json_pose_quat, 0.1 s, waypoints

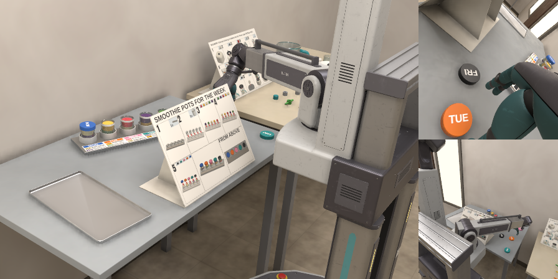R 563 -184 88, 1 1 -100, 0 100 1, 80, tips 15 0 122, 24 95 122, 6 95 123, -9 31 78, -18 32 70. Base. Camera -546 1528 914, 51 -74 -44, -80 -59 6
{"arm": {"position": [0.563, -0.184, 0.088], "rotation": [0.003, 0.001, 1.000, 0.003], "gripper": 0.080, "thumb": [0.015, 0.000, 0.122], "index": [0.024, 0.095, 0.122], "middle": [0.006, 0.095, 0.123], "ring": [-0.009, 0.031, 0.078], "little": [-0.018, 0.032, 0.070]}, "base": [0.000, 0.000, 0.000]}

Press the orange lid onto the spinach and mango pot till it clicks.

{"arm": {"position": [0.554, -0.186, 0.038], "rotation": [0.001, -0.002, 1.000, -0.001], "thumb": [0.015, 0.000, 0.123], "little": [-0.018, 0.032, 0.069]}, "base": [0.000, -0.001, 0.000]}
